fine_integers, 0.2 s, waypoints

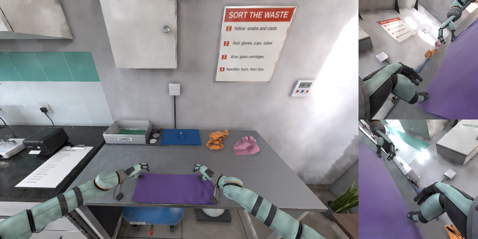R 525 -83 24, 43 37 -82, 63 53 57, 26, tips 12 19 105, 18 58 106, 4 59 105. L 524 198 24, 40 -39 -83, -59 58 -56, 27, tips 12 -19 104, 18 -59 105, 3 -59 105. Base. Head 1 27. Camera 107 3 600, 87 2 -50, 2 -100 0
52518,-8347,2397,11751,25236,7834,2647,1201,1946,10474,1760,5847,10555,371,5859,10535,52428,19849,2392,-10878,25854,-7931,2704,1176,-1930,10449,1798,-5889,10496,343,-5900,10539,0,0,0,247,4734

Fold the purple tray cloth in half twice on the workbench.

54030,-8177,2335,11746,25251,7805,2794,1129,1840,10481,1759,5918,10524,370,5796,10456,54041,20033,2316,-10992,25797,-7914,2942,1176,-1730,10449,1795,-5895,10494,342,-5871,10568,-8,-4,0,266,4745
